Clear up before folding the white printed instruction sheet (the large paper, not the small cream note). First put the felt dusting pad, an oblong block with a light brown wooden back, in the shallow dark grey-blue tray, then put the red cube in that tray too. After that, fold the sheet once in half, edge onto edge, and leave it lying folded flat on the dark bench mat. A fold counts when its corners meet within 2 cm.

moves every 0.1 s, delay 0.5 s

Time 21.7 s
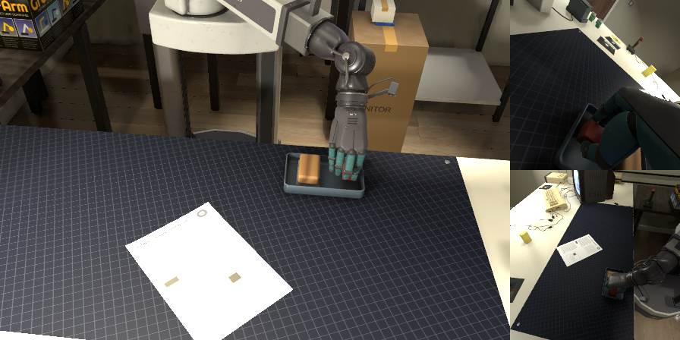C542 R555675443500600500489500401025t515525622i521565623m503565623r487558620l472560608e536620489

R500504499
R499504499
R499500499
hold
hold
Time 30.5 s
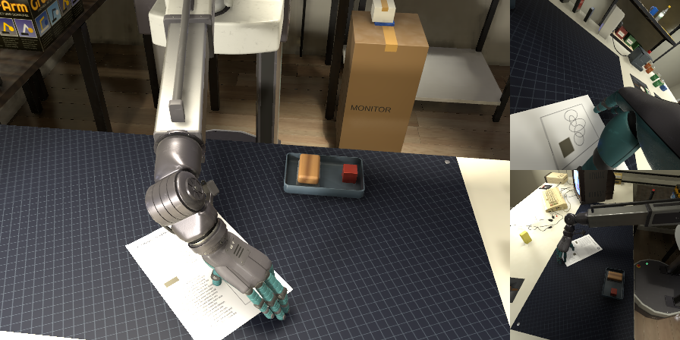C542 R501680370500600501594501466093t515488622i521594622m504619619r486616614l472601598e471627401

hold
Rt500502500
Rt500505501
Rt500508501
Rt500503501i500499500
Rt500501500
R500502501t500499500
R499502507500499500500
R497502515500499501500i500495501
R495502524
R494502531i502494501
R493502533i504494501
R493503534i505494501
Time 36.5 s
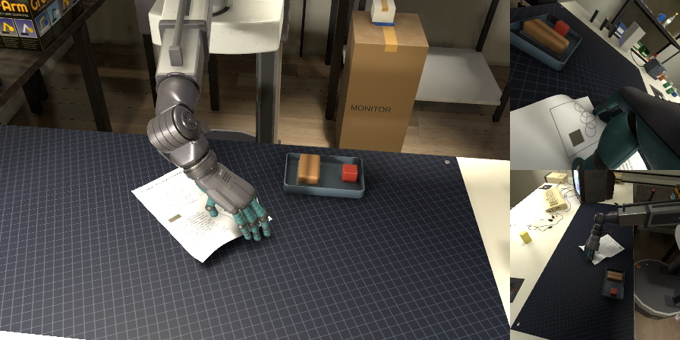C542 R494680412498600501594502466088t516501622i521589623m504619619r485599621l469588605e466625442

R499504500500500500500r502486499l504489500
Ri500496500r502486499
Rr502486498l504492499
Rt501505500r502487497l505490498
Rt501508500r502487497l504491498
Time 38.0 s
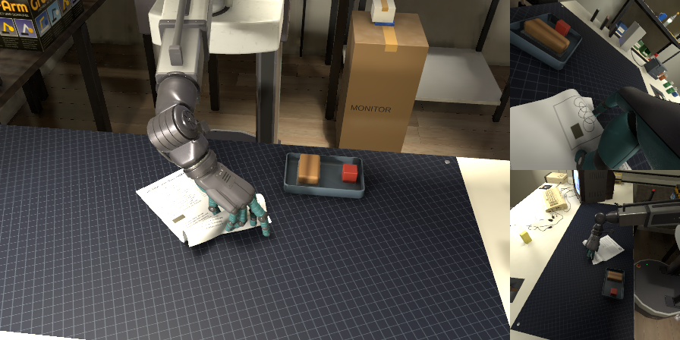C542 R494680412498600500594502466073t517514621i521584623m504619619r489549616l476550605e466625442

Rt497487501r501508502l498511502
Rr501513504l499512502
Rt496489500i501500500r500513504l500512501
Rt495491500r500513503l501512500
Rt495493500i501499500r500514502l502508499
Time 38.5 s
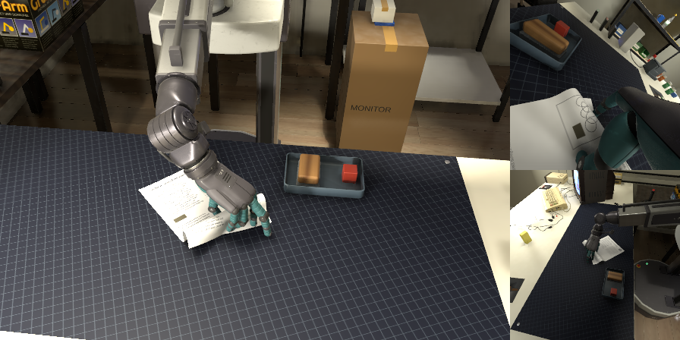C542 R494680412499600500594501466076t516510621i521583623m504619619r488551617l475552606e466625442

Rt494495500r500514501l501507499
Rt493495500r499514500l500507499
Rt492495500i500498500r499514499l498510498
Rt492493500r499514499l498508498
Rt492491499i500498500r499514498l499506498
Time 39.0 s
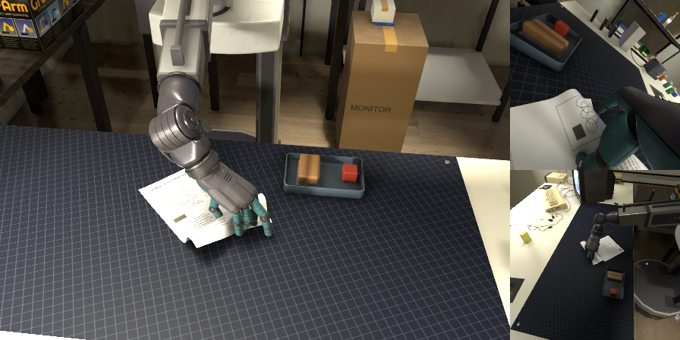C542 R494680412498600501594502466076t515510622i522583623m504619619r489570622l475572608e466625442

Rt492489499r499514497l499506498
Rr499513496l499506498
Rt492490499r500509497l498508497
Rt494487499r500506498l498509496
Rt499480499i500511499l498509496
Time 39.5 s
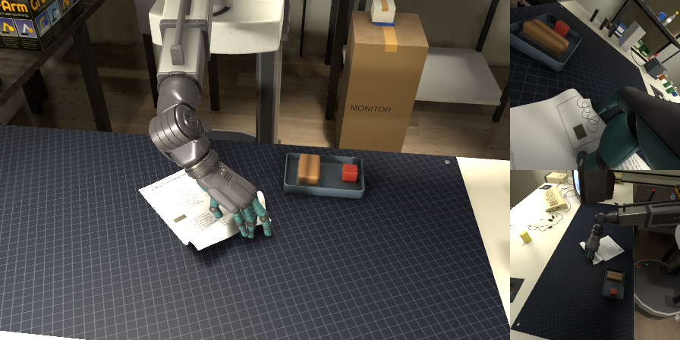C542 R494680412498600501594502466075t514511623i522582623m504619619r488593622l474584606e466625442

Rt501479498i501513498r500503499l497509495
Rt502481497i500513498r500503499l497509495
Rt503495499i499513498l498507495
Rt503504501i498513497l498508494
Rt503507502i498513497
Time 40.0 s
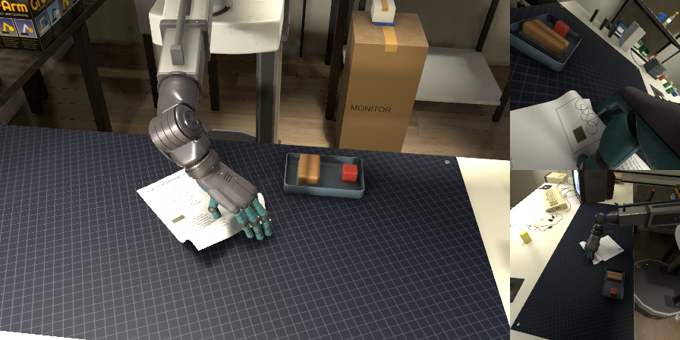C542 R494680412498600501594502466080t511505622i522581623m504619619r487609617l472596601e466625442

Rt502506502i499513497l499504496
Rt502509502i502513496
Rt502514503i503513495
Rt502519504i503510496
Rt501518504
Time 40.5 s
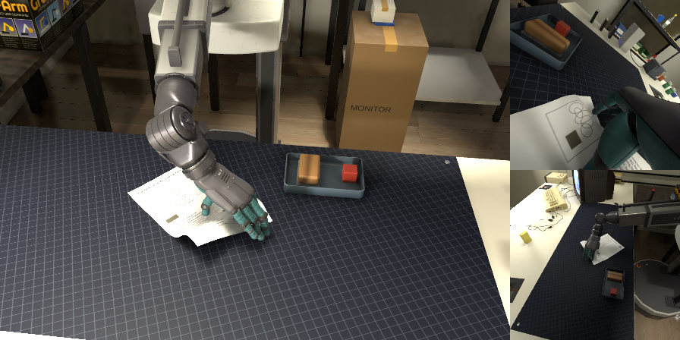C542 R493680412499600500594501466093t513487621i522591622m504619619r487613616l468608594e465626442

Rt498513503
Rt495505501
Rt494497499i500499500
R499500499500500500500
R499497499500502499500t495498499
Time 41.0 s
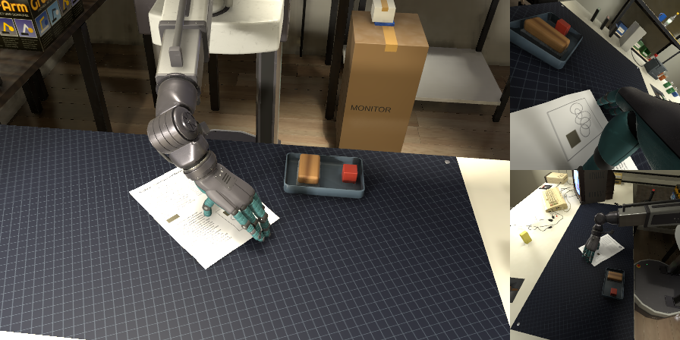C542 R493681412498600501594502466093t514490622i524612615m504619619r487613616l467612591e466626442

R499494498500505498500
R499492497500509497500i499499501
R498492496501514497500
R497494495502517497500i499501500
R496496494502518497500i499502499
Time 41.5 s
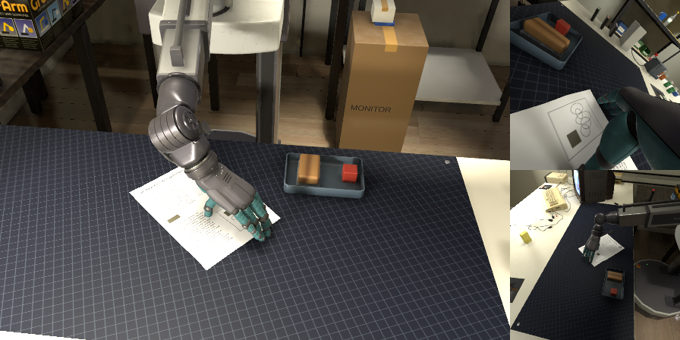C542 R493680412497600501594503466093t509490622i524613614m504619619r487613616l467612591e466625442

R495497493501518497500
R495498493501518497500
R495499492501518497500
R495500492501519497500
R495500492501519497500
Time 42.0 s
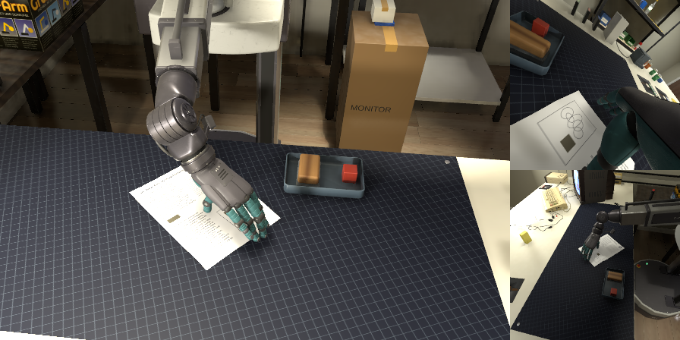C542 R493677410502600503586500448093t508489621i523613615m504619619r487613616l467612591e465623445

R495499493501518497500
R495499493501518497500
R495499492502518497500
R496499492502518497500
R496499493501517497500
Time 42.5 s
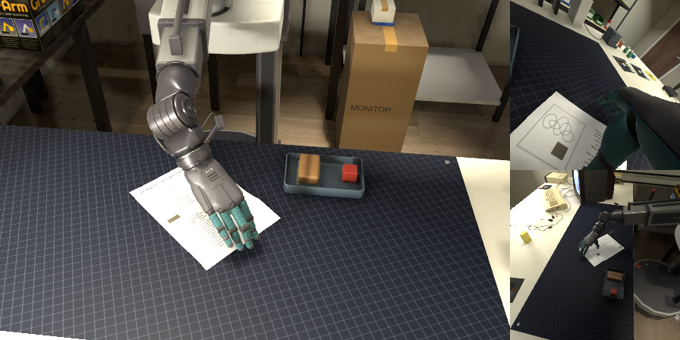C542 R491676406509600504560497420093t508489621i523615614m504619619r487613616l467612591e466623449

R496500494501515498500
R497500495501512498500
R498499496500508499500
hold
hold
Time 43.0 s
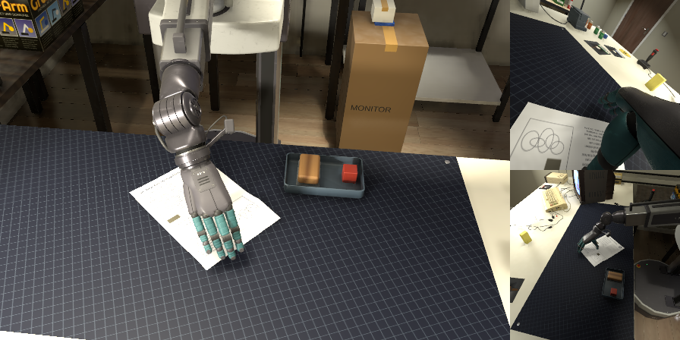C542 R489675402516599503531498405093t508489621i523615614m504619619r487613616l467612591e468623451

Rt500502500i500497501m500505498r500497501
Rt504501500i499493503m500512494r500492503
Rt506500501r500492503
Rt506499500i499495502m500508495r500494502
hold
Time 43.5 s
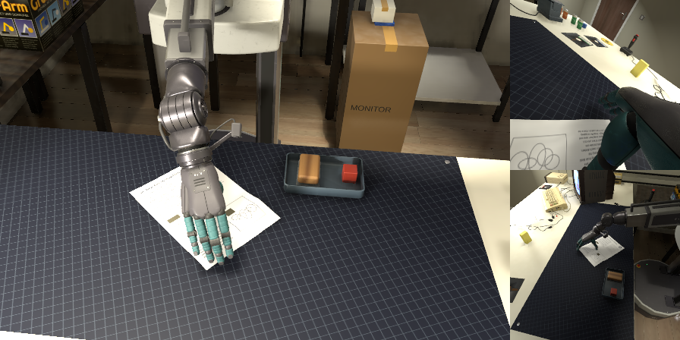C542 R488675400518598501515498401093t508489621i523615614m504619619r487613616l467612591e469623452

Ri500498501
Ri500498501
Ri500499501
Ri500501500
Ri500502499
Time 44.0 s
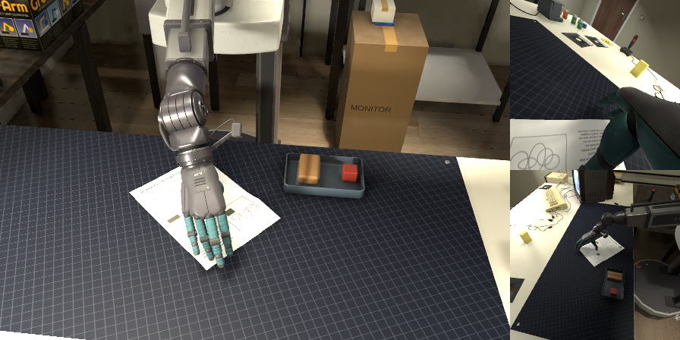C542 R488675400518598501516498401093t514489622i522607617m504631613r487604619l467612591e469623452

hold
hold
R500509501501501500500
R500515503
R500512502501501500500
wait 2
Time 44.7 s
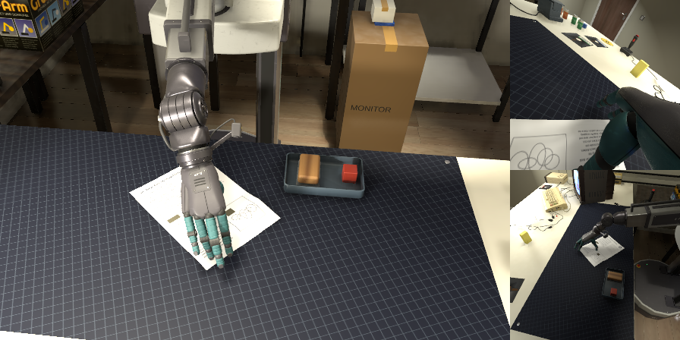C542 R488675400518598501516498401093t515489621i521607618m504632612r487603619l467612591e469623452

hold
R499501500
R499502500
R499503500
R499503499
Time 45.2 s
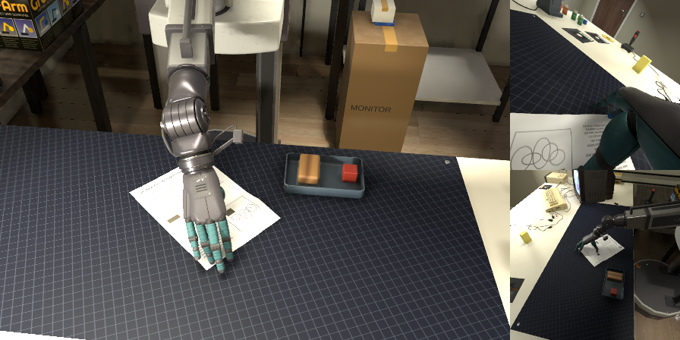C542 R488680401518598502514499401093t515489621i521607618m504632612r487603619l467612591e470626452

R499500499t495502501
hold
hold
Rt498501500
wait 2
Rt498500500
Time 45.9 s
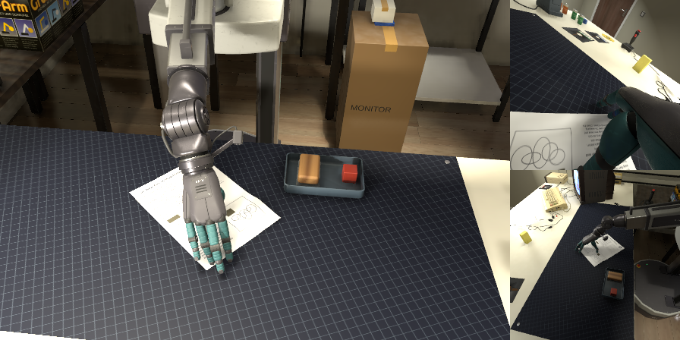C542 R488680401518598502514499401093t513489622i521607618m504632612r487603619l467612591e469627452

R500501500
R500502500t497500500
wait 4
R499502499500500500500
R499502499501500500500
hold
hold
hold
Rt502499499
Rt504501500r500499500
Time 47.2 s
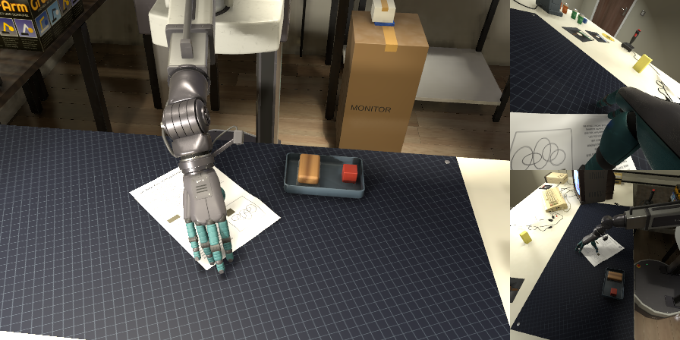C542 R488680401518598502514500401093t511490622i521607618m504632612r487603619l467612591e470627452

Rt505506500
hold
Rt500506500r499499501
Rt498505500
Rr499498501
hold
Rr499498501
hold
Rt499502500r499498500
Rt499503500r498502499
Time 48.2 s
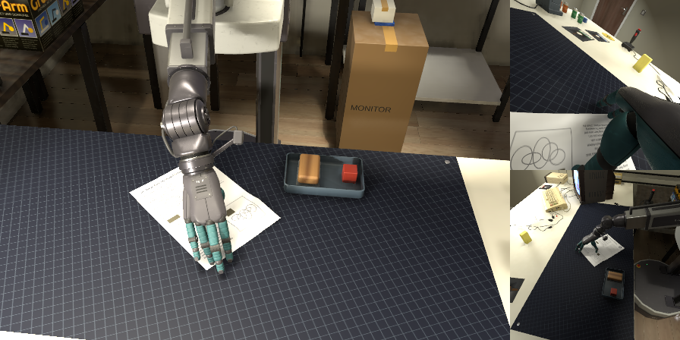C542 R488680401518598503514500401093t513495621i521607618m504632612r487603620l467612591e470626452

Rr498505498
R500503500r499503498
hold
Rr501499500
R499503499499500500500r501497501
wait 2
Rr500498501
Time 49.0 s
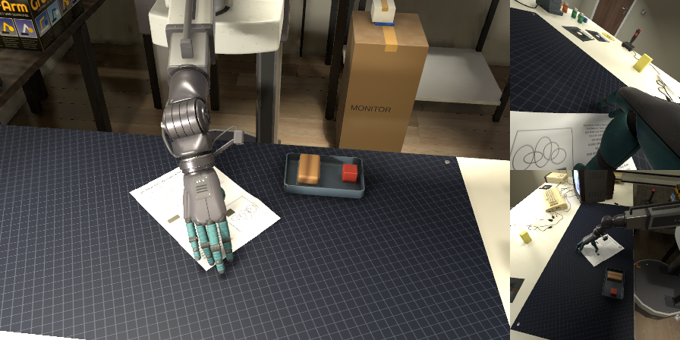C542 R488680402518598503514501401093t513496621i521607618m504632612r486606618l467612591e470626452

hold
Rt499499501
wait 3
R500503500
hold
hold
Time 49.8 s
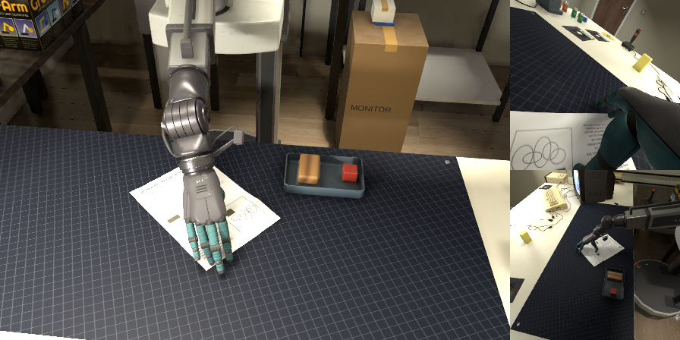C542 R488680401517598503514501401093t513496621i521607618m504632612r487604619l467612591e470626451

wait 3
Rt495493499
hold
hold
Rt495493499
Rt495495499
hold
Rt496498499
Rt496499499
Rt497501500
hold
hold
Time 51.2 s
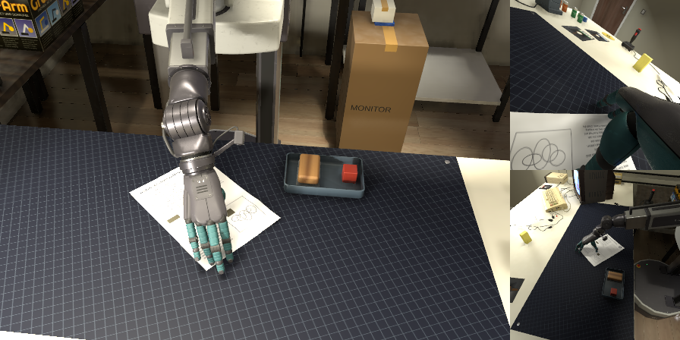C542 R488680401517598503514501401093t510492622i521607618m504632612r487604619l467612591e470626451

R499503500499499499500
R500503500500500500500
R502503499500502503500
R503502499501504504500
R503501499502505505500r500498501
R502501498501504504500r501497502
Rr500495502
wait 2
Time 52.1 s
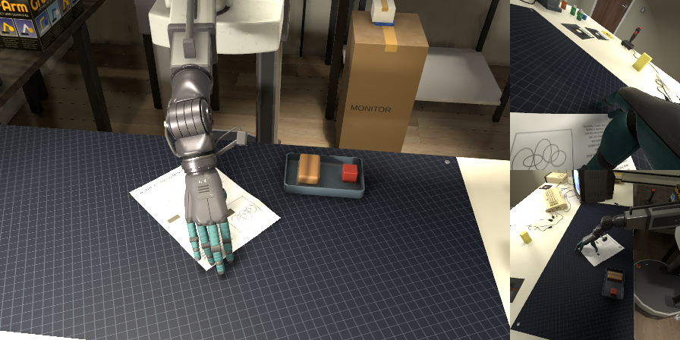C542 R489680401514599504511502401093t508492622i521607618m504632612r487604619l467612591e472626451

R500503500r500498500
R500504501498500499500r500500499
R499504501497500499500r500501499
Rr500500499
Rr500501500
Rr500500501
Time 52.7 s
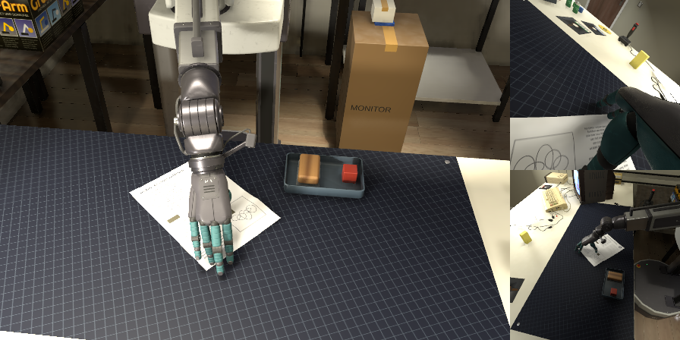C542 R489680401510599503507503400093t507492622i521607618m504632612r488603620l467612591e475625451

R499500499500500500500t499500500
hold
hold
hold
hold
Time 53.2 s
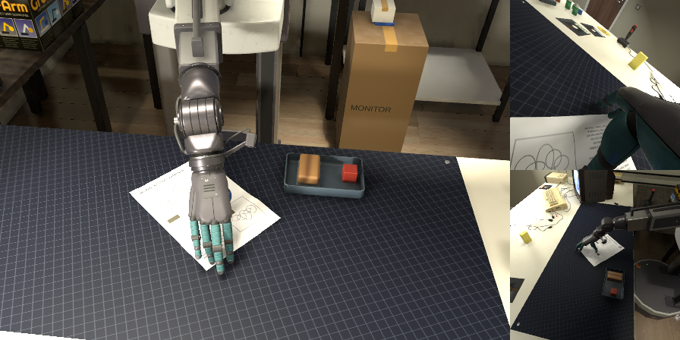C542 R489680401511599502507501400093t507493622i521607618m504632612r487604619l467612591e475626452

R499501500
R500502500
R500503500499500500500
hold
hold
hold
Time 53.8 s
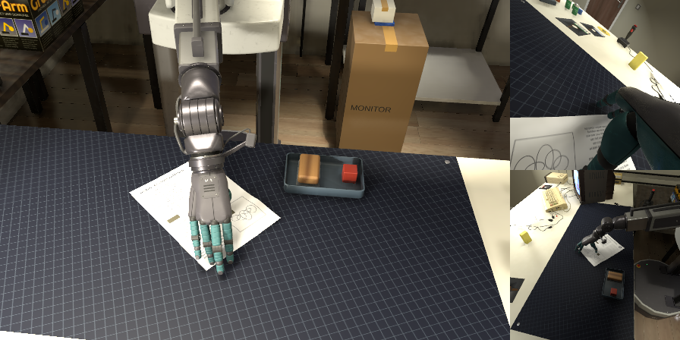C542 R489680401511599502507501400093t506493622i521607618m504632612r487603620l467612591e475626452

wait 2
Rr500501499
Rr499494501
Rr499491502
Rr500490502
Rr500492501
Rr500490501
Rr500488501
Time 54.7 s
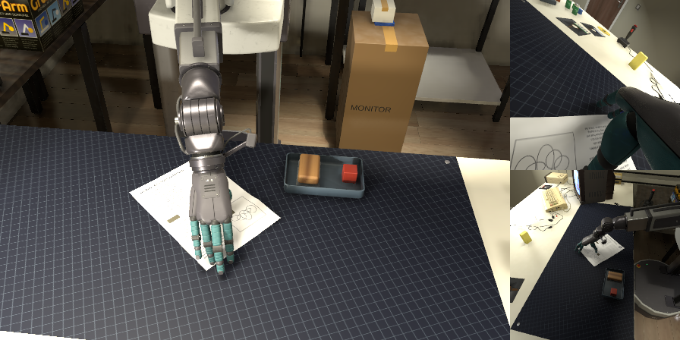C542 R490680401510599502507501400093t506493622i521607618m504632612r487602620l467612591e475626452

R499503500r500486501
Rr500486501
Rr501486501
Rt500501500r501486500
hold
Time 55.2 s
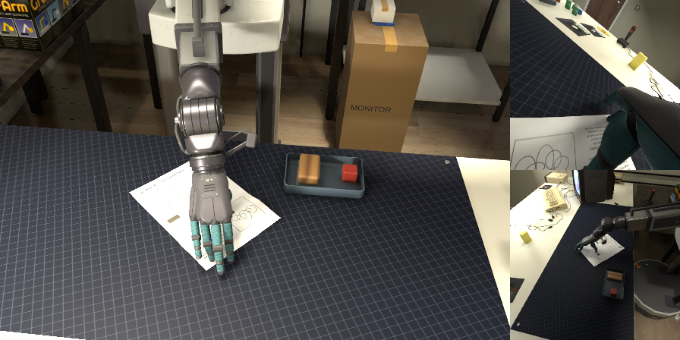C542 R490680401510599501507500400093t506492622i521607618m504632612r487593621l467612591e475626452

hold
hold
hold
hold
R500504501501500501500
R500504501500500503500
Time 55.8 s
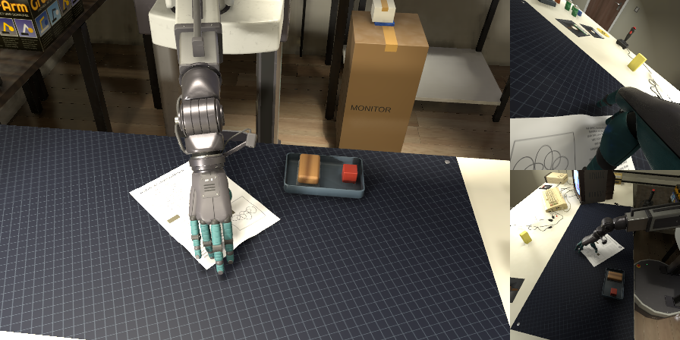C542 R489680401510599500507499400093t507491621i521607618m504632612r487587621l467612591e475626453

R500504500500500503500
R500504500r500493500
Rr500494500
Rr500493500
Rr500491499
hold
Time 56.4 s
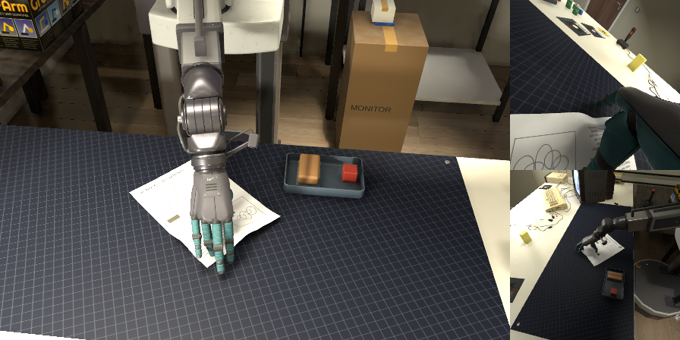C542 R489680401507600500507499400093t507492621i521607618m504632612r488581621l467612591e476626453

Rt502502501r501490499
Rt506502501
Rt508506501
Rt509507501
Rt508508501
Rt507508501
Rt507509501
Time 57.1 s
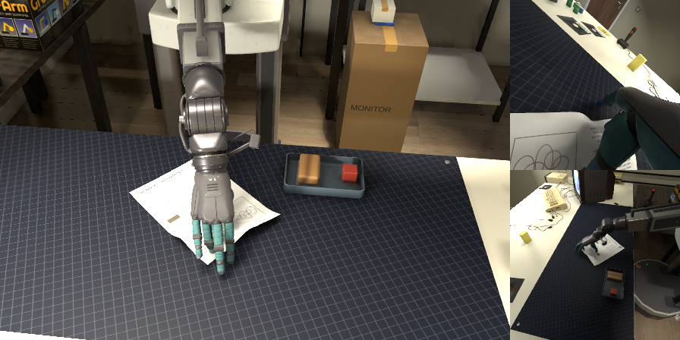C542 R490680401506600500507500400093t507492621i521607618m504632612r487577621l467612591e477626453

Rt506509502
Rt505509502
hold
R500504499500501499500t505509501
hold
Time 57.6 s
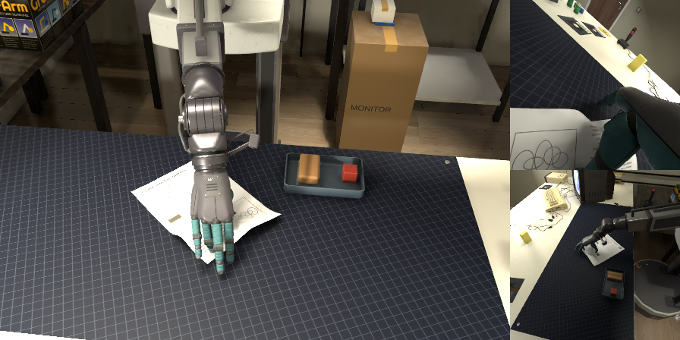C542 R489680401506600500508500400093t511493621i521607618m504632612r488576621l467612591e477626453

Rt505509501
Rt505510501
Rt503496501i501503498r500501500
Rt502493500r501513500
Rt502493500r502514500
R500504500t502492499r501514500
Rt502492499r500510499
hold
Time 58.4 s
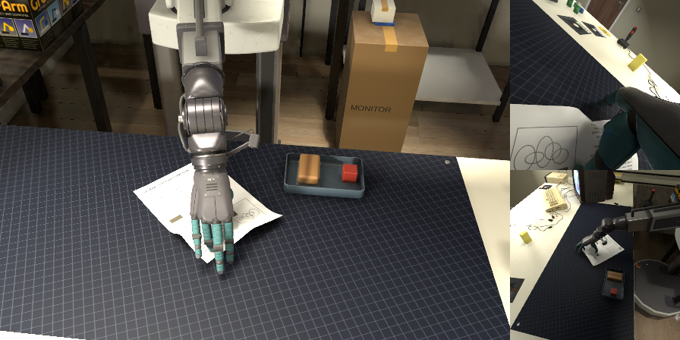C542 R489680401506600500508500400093t513496621i521607618m504632612r488575621l467612591e477626453

Rt503493500r499505500
Rt503495500
Rt503494499
Rt503493498r500502500
Rt503492498r500501500
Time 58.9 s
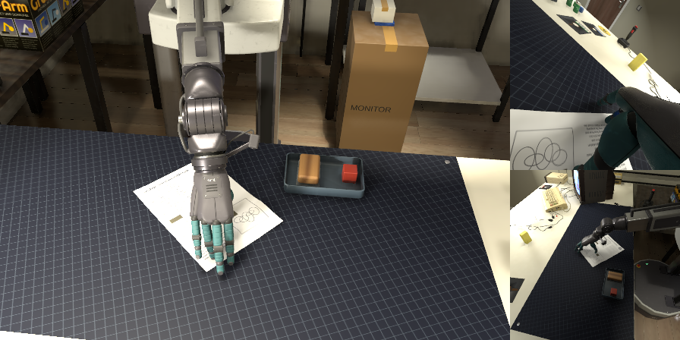C542 R489680400506600501507501400093t512494622i522610616m504632612r490593621l467612591e477625452

Rt503491498
hold
R499500500500500500500t503490498
R500498500500502500500
R501495501498505499500r500501500
R503492500498509499500r499501499
R504491498500511500500r499501499
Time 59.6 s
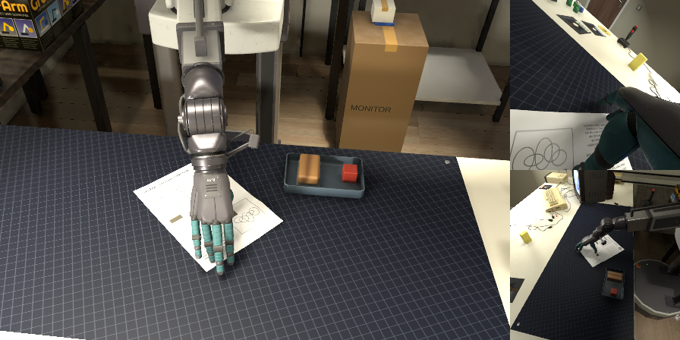C542 R489680400506600501507501400093t512495623i522610616m504632612r489598621l467612591e477625452

R507494496501513500500r499501499
R509499495500513499500
R508503496500510499500
R505505497500506500500
R502504498500503500500
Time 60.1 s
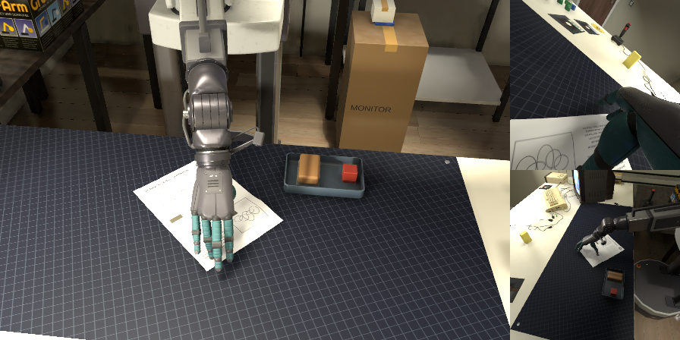C542 R490678401507600500498500400093t515485621i522610616m504632612r488598620l467612591e479624453

hold
R499500500
hold
R500500499
R500505497501503501500
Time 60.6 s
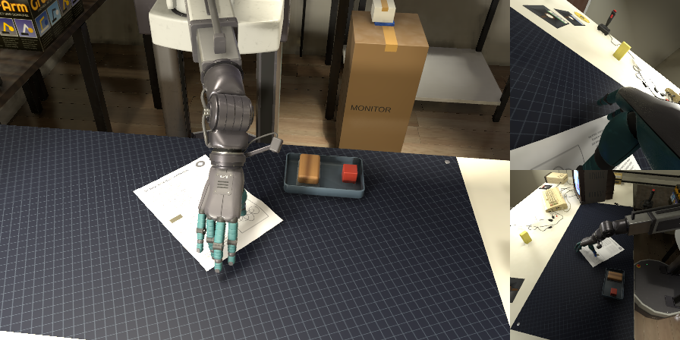C542 R494678399508600499480501402093t515485621i522610616m504632612r488599620l467612591e486624452

R500509496501505501500
R500507496
R500504498
R500503500500501500500
hold
R499503500
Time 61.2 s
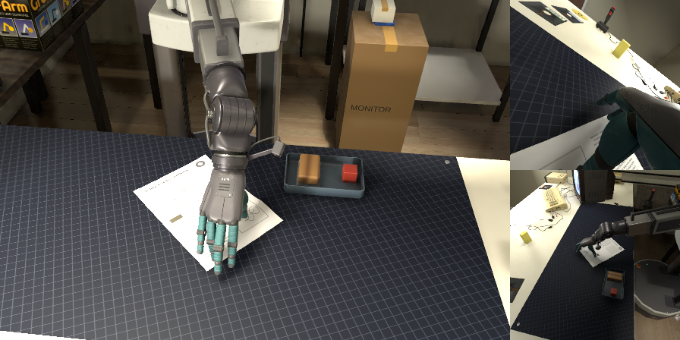C542 R494680398507600500477501403093t515485621i522610616m504632612r488599620l467612591e488625450

hold
hold
hold
hold
hold
R500504500
